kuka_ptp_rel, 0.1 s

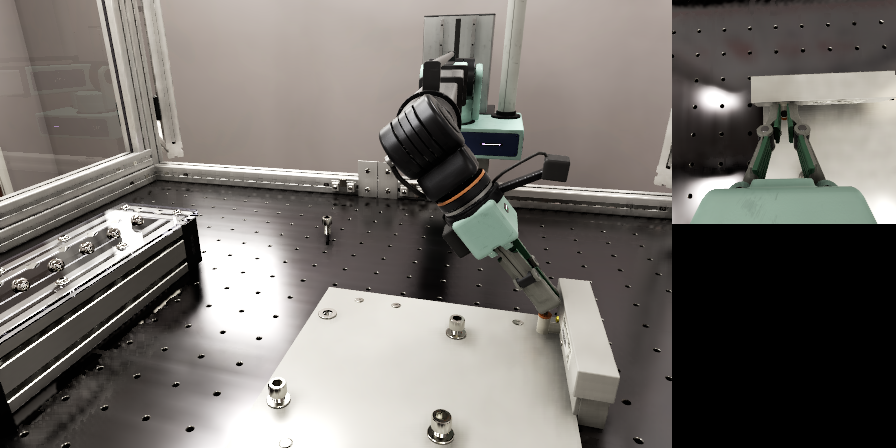R joints -3 93 298 282 40 -90 94, 1087 208 61, 0 64 -77, 100 0 0, 8. Torso joints 548. Base. Camera 1622 137 356, -88 -29 -38, -30 95 -3

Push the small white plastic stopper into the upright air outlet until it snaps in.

PTP_REL {A1 0.00, A2 -0.09, A3 0.0, A4 0.0, A5 0.00, A6 0.07, A7 -0.06}
GRIP(0.0)
